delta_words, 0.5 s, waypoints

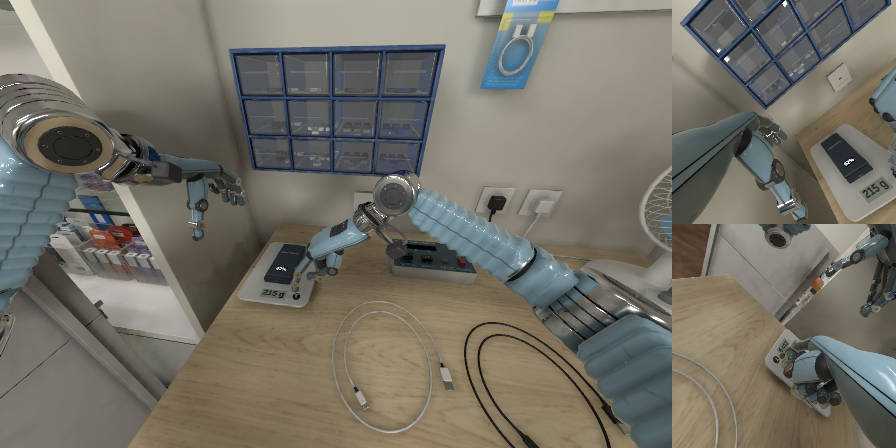R -14 365 353, 22 98 3, -97 21 14, 0, tips 34 119 85, 32 166 127, 6 62 69, -9 58 65, -21 58 57. L -230 219 388, 0 100 0, -15 0 -99, 108, tips 16 -23 126, 25 -155 127, 6 -155 127, -11 -156 122, -28 -156 103. Camera 433, 0 53 85, 100 0 0

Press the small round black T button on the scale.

R down 15t500500500i500501500m500500501r499501498l501500501
